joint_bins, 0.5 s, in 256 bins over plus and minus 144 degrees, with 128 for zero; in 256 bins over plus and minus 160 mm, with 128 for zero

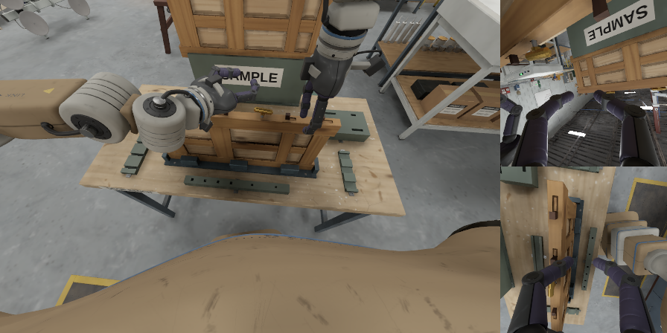R joints 137 20 -113 113 -68 36 10, 360 -172 328, 1 0 -100, -99 15 -1, 30, tips 0 -24 146, 0 23 147. L joints 87 22 -92 124 -18 -62 4, 475 -45 365, 76 -61 -24, 65 74 17, 30, tips 0 24 146, 0 -23 147. Torso joints 518. Base. Camera 105 -10 611, 47 -6 -88, -13 -99 0

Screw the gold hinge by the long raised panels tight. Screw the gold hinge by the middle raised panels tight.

128 128 128 129 128 128 129 60 128 128 128 128 128 128 128 128 128 129 128 127 128 62 128 128 128 128 128 128 128 200 195 120
